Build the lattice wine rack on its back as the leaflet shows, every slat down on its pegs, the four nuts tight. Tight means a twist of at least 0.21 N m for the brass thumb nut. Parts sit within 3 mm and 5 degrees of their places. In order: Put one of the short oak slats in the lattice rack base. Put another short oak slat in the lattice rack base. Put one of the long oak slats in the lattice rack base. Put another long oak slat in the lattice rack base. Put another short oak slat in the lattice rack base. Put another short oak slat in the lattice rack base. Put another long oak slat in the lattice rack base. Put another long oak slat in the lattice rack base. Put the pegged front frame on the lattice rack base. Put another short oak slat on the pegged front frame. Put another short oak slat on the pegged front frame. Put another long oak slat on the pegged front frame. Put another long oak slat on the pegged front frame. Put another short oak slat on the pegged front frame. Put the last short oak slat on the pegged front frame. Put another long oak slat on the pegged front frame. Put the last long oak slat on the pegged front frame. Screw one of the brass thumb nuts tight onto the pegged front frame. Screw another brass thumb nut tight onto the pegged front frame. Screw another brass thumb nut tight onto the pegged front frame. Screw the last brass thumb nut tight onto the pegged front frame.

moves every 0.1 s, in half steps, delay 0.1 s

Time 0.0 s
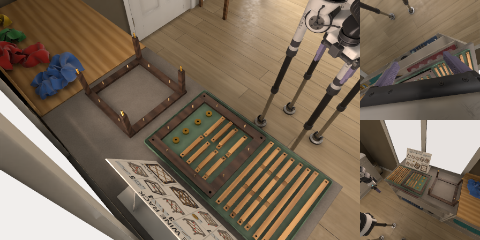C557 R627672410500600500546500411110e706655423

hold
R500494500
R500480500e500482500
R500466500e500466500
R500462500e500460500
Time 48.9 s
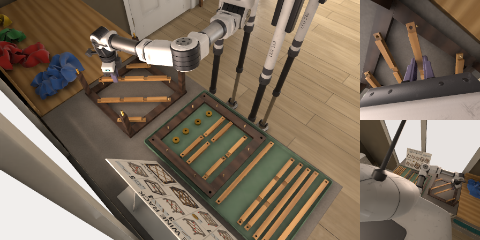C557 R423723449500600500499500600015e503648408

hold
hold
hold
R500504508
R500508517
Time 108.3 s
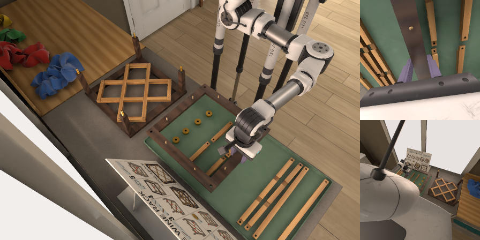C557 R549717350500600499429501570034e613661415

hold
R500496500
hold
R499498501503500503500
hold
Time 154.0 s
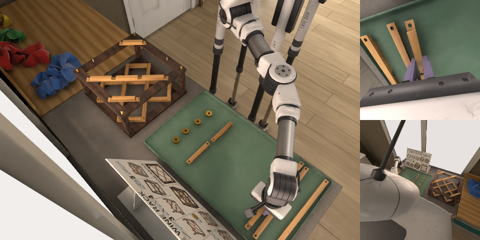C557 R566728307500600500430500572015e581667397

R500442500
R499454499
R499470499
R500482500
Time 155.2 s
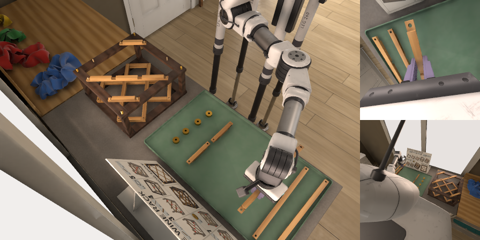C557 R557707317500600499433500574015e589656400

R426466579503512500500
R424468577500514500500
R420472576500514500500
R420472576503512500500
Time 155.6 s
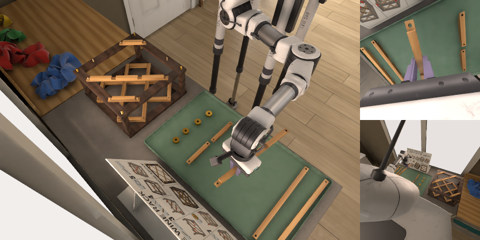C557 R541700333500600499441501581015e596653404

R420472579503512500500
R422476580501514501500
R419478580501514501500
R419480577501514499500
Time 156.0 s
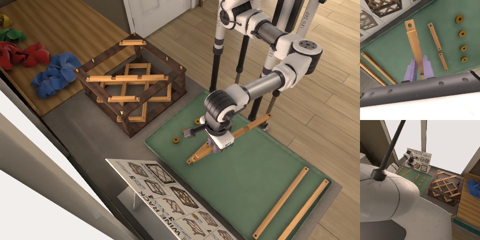C557 R524695350500600500449500586015e596650404

R420480576501514499500e469492486
R420480576501512501500
R422482577501512501500
R420484576500514500500
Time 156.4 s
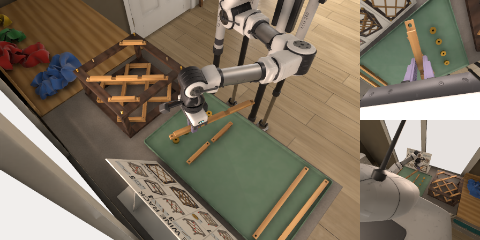C557 R507690367500600500457500590015e590648402

R420486576501514499500
R420484576501512499500
R419482577501512501500
R420484579501514501500
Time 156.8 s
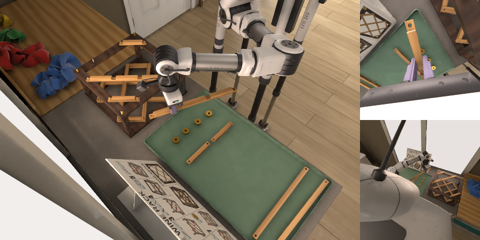C557 R489687384501600500467500594015e578644398

R423486576500514500500
R422488577500512500500
R420490579500512500500
R420490579500514500500
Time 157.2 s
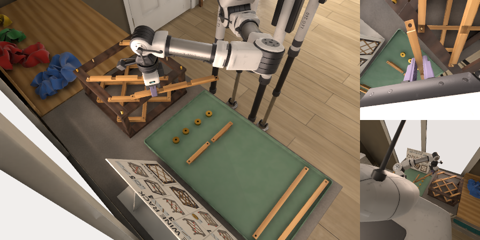C557 R472684401501600500476500597015e563640396

R422488577500514500500e411492501
R423490576501512501500
R422494574501512501500
R420496576500512500500
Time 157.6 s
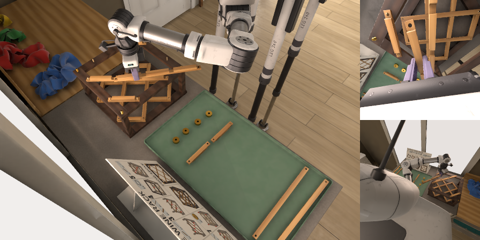C557 R455682418501600500486500599015e544638396

R419498577500514500500
R419500580500514500500
R420502581500512500500
R424508577500510500500
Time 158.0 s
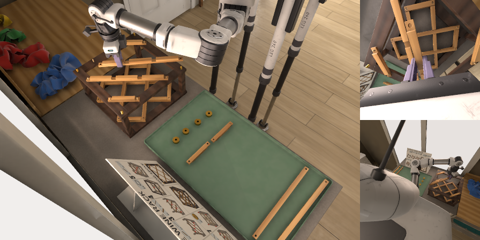C557 R437682435502600500496500600015e523636402

R433516569
R454528548
R473534527500502503500
R489522511
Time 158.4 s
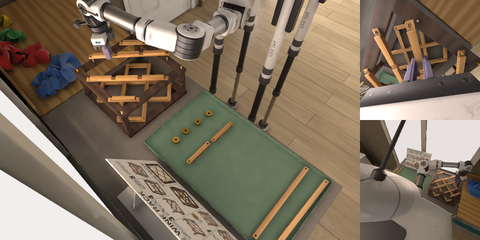C557 R425686448502600500499500600015e506637410

R497508503500500500500
hold
hold
R503506509
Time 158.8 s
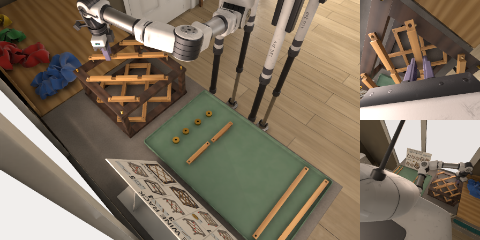C557 R424688449501600500500500600015e504638410

R504510516
R503508511
hold
hold
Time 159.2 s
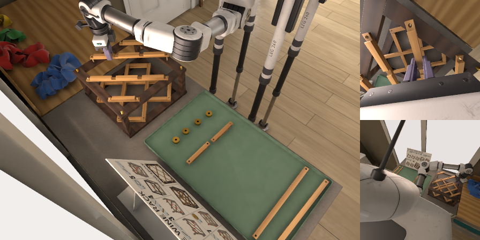C557 R425690451501600500499500600015e504639410

hold
R500502497
R500504497
R500512497
R500520497
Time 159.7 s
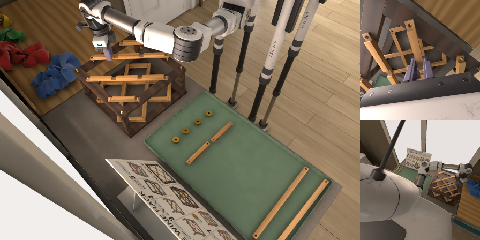C557 R425691451501600500500500600015e504639410

R500524500
R500522497
R500514497
hold
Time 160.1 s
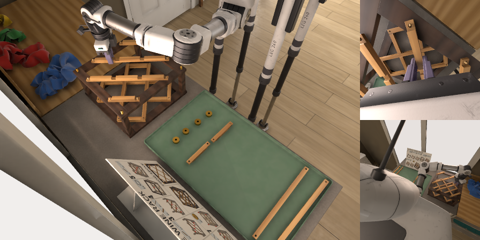C557 R425695451501600500500500600015e504641409

hold
R500504497500500500515
R500504497500500500512
hold
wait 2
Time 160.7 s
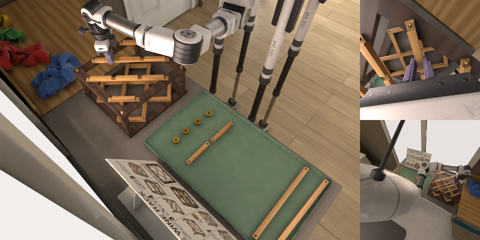C557 R425695451501600500500500600025e504641409

hold
R509482497
R521452490500498500500
R545440478500492500500
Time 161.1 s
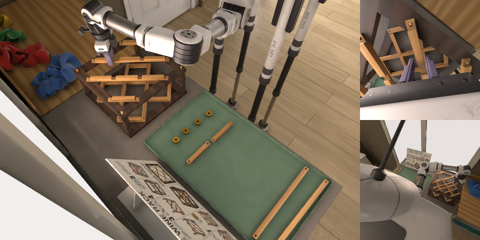C557 R425694450501600500500500600027e505641409

R572452462500486500500e571480469
R590470448500482500500
R597482444501480499500
R599492444501480499503
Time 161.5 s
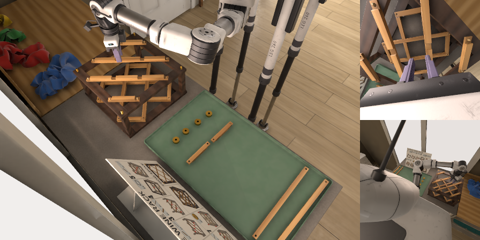C557 R439684442500600500490500600027e520636403

R601502446499480499500
R601506446499480499500
R599506444501480499500
R599506441501480499495
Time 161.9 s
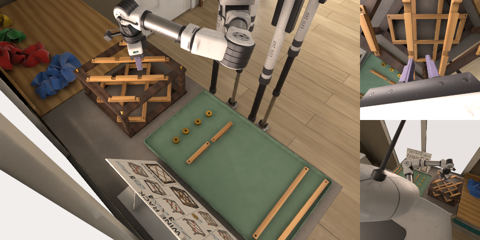C557 R461684430500600500476500597030e544635397

R600506439501480499500e616520501
R598508440500480500500e613522509
R597512441499480499505e610520518
R597514444499480499500
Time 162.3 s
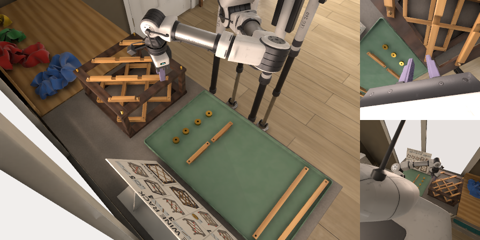C557 R482685417500600500461499592025e570639397

R597516447501480499500
R595516446501480499500
R597516444499480499500
R597518444499480499500
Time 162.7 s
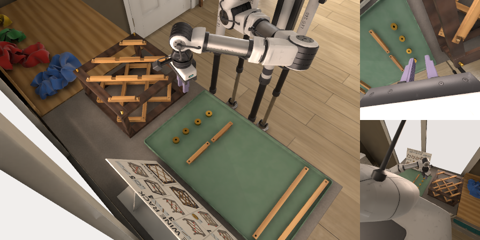C557 R503688405500600501448499585025e592644404

R595522446500480500500e583508556
R594528444500480500500e573494560
R592534443500480500500e563504556
R581548448499484499500
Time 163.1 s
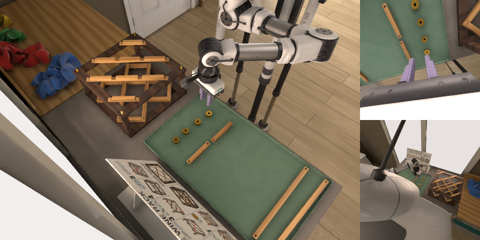C557 R524693393500600501435499576025e611646416

R564566460499490499500
R541584473
R517596489500498500500
R503592500
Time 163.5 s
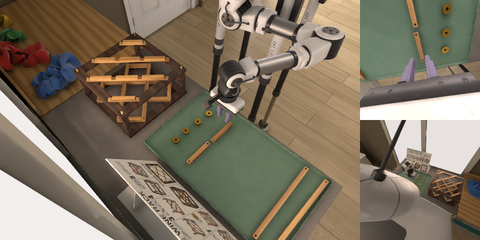C557 R538707384500600500429500570025e620654423

R500574503
R500548503
R499520501
hold
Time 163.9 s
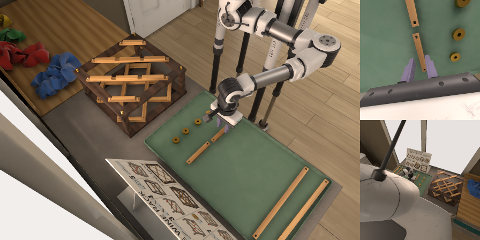C557 R539723384500600500429500570025e620661423

hold
hold
R500512503
R499524504
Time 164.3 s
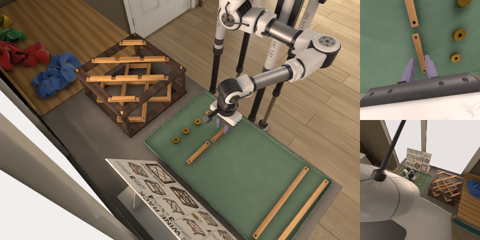C557 R539724384500600500429500570025e620661423

R500530503
R501530501
R503526500
R500520500
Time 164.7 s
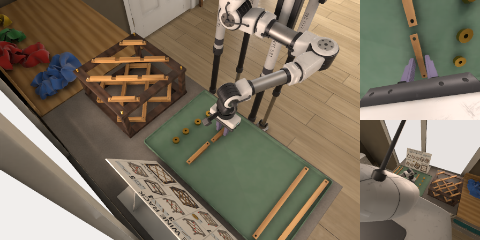C557 R539731384500600500429500570025e620664423

R500512500
hold
hold
R500500500500500500475
hold
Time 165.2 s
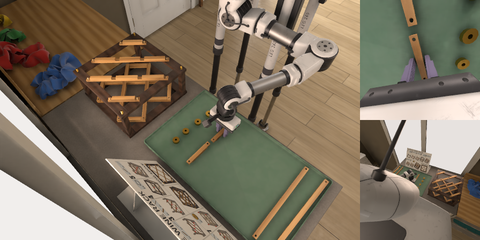C557 R539733384500600500429500570025e620666423

hold
hold
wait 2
R500498500
R500490500
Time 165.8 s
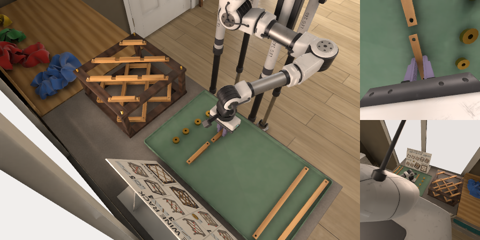C557 R539733384500600500429500570015e620666423

R500478500e501498501
R500460500
R500444500
R500440500
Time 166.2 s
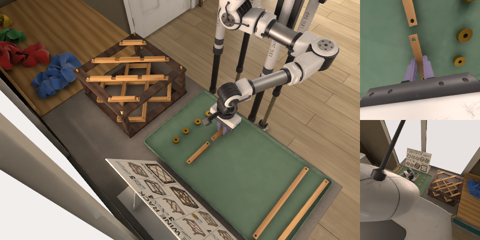C557 R539728384500600500429500570015e620664423

R501446501
R500462500
R499478499
R499490499
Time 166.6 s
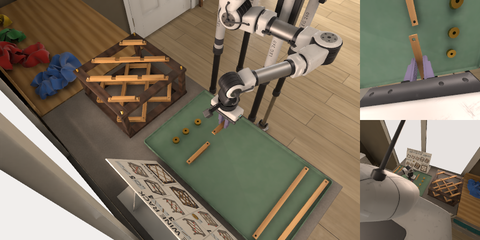C557 R539716384500600500429500570015e621658423

hold
hold
R489472511500494500500
R476442524500486500500
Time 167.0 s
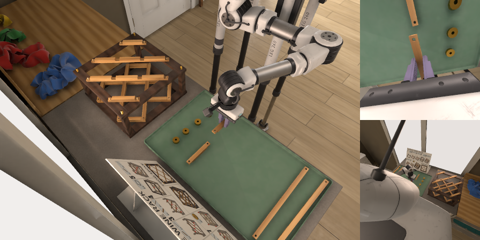C557 R539715384500600500429500570015e620657423

R461432538500480500500
R451434551500474500500
R442440557500472500500
R439444560500472500500
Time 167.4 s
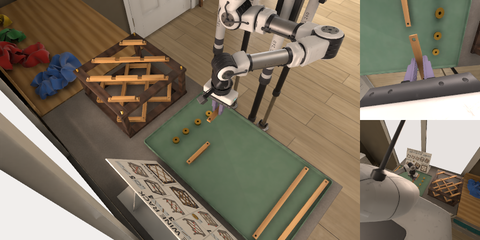C557 R531702392500600500419500559015e617649420

R436450563501472501500
R434456565501472501500
R433462566501472501500
R433466566501472499500
